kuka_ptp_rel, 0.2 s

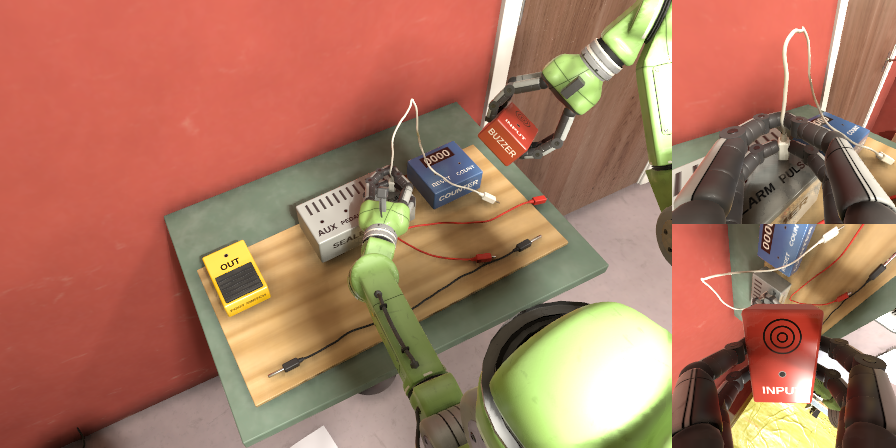R joints 16 -13 84 62 157 161 -87, 507 -144 293, 24 63 -74, -80 -30 -52, 63, tips 18 -40 147, 18 39 146, -18 38 147, -18 -41 147. L joints -7 -14 46 56 91 -37 16, 653 -3 118, 78 -62 -12, -63 -78 -1, 0, tips 18 2 146, 18 -5 146, -18 -12 145, -18 12 145. Torso joints 736. Base. Camera 25 379 956, 56 -23 -80, -47 -88 -8

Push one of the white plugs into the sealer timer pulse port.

R: GRIP(48.2)
